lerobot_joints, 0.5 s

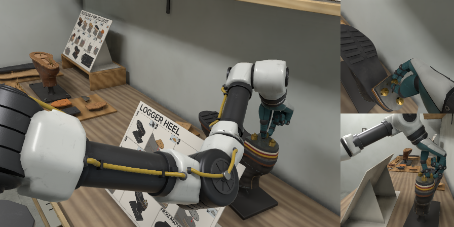R joints 38 49 71 31 -79 15, 513 -632 237, -1 0 -100, 85 -53 -1, 10, tips 16 34 124, 23 60 125, 7 59 125, -10 40 59, -21 40 54. Torso joints 405. Base. Camera -267 -396 658, 90 4 -44, 7 -100 4
{"j1.pos": 37.8, "j2.pos": 49.2, "j3.pos": 71.3, "j4.pos": 31.0, "j5.pos": -78.7, "j6.pos": 15.1, "grip.pos": 11, "thumb_x.pos": 15.7, "thumb_y.pos": 34.0, "thumb_z.pos": 123.9, "index_x.pos": 23.3, "index_y.pos": 59.9, "index_z.pos": 125.1, "middle_x.pos": 6.5, "middle_y.pos": 58.8, "middle_z.pos": 124.7, "ring_x.pos": -9.5, "ring_y.pos": 39.5, "ring_z.pos": 59.2, "little_x.pos": -20.9, "little_y.pos": 39.9, "little_z.pos": 53.6, "t1.pos": 404.8, "forward.pos": 0.0, "left.pos": 0.0, "turn_left.pos": 0.0}

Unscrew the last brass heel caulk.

{"j1.pos": 53.6, "j2.pos": 50.7, "j3.pos": 49.5, "j4.pos": 53.9, "j5.pos": -82.7, "j6.pos": -39.6, "grip.pos": 0, "thumb_x.pos": 14.7, "thumb_y.pos": 45.0, "thumb_z.pos": 120.9, "index_x.pos": 22.4, "index_y.pos": 54.5, "index_z.pos": 123.4, "middle_x.pos": 6.3, "middle_y.pos": 54.4, "middle_z.pos": 122.9, "ring_x.pos": -10.5, "ring_y.pos": 41.2, "ring_z.pos": 57.0, "little_x.pos": -21.1, "little_y.pos": 40.9, "little_z.pos": 51.4, "t1.pos": 404.8, "forward.pos": 0.0, "left.pos": 0.0, "turn_left.pos": 0.0}
